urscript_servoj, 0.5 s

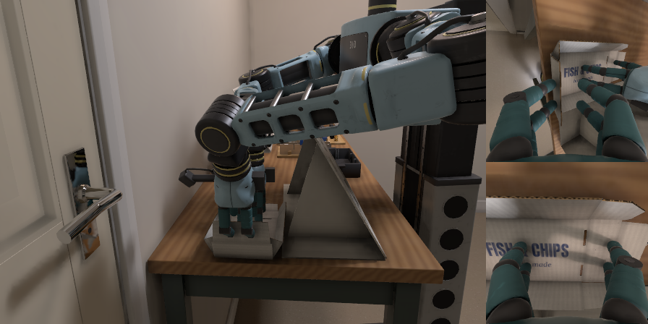R joints 74 -3 -99 82 -105 80 7, 365 108 13, 0 0 -100, -14 -99 0, 112, tips 19 -66 131, 19 66 131, -19 67 131, -19 -66 131. L joints 65 79 -80 111 -72 69 -75, 391 265 83, -8 -46 -88, -15 -87 47, 30, tips 19 23 131, 19 -24 131, -19 -23 131, -19 23 131. Torso joints 705. Base. Camera 390 858 359, -1 -96 -27, -100 2 -4
servoj([1.2848, -0.0599, -1.7279, 1.4381, -1.8408, 1.3957, 0.1178]) # right
rq_move(0) # right
set_thumb([0.019, -0.066, 0.131]) # right
set_index([0.019, 0.066, 0.131]) # right
set_middle([-0.019, 0.067, 0.131]) # right
set_ring([-0.019, -0.066, 0.131]) # right
servoj([1.1283, 1.3850, -1.3877, 1.9401, -1.2588, 1.2060, -1.3162]) # left
rq_move(186) # left
set_thumb([0.019, 0.023, 0.131]) # left
set_index([0.019, -0.024, 0.131]) # left
set_middle([-0.019, -0.023, 0.131]) # left
set_ring([-0.019, 0.023, 0.131]) # left
set_torso([0.705])
set_base([0.000, 0.000, 0.0000])

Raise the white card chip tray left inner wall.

servoj([1.2693, -0.0543, -1.7430, 1.4283, -1.8513, 1.3768, 0.1040]) # right
rq_move(1) # right
set_thumb([0.018, -0.063, 0.132]) # right
set_index([0.019, 0.068, 0.131]) # right
set_middle([-0.019, 0.065, 0.133]) # right
set_ring([-0.019, -0.061, 0.132]) # right
servoj([1.1535, 1.3516, -1.3871, 2.0124, -1.2322, 1.1794, -1.2252]) # left
rq_move(187) # left
set_thumb([0.019, 0.022, 0.131]) # left
set_index([0.019, -0.023, 0.131]) # left
set_middle([-0.019, -0.023, 0.130]) # left
set_ring([-0.019, 0.024, 0.131]) # left
set_torso([0.704])
set_base([0.000, 0.000, 0.0001])
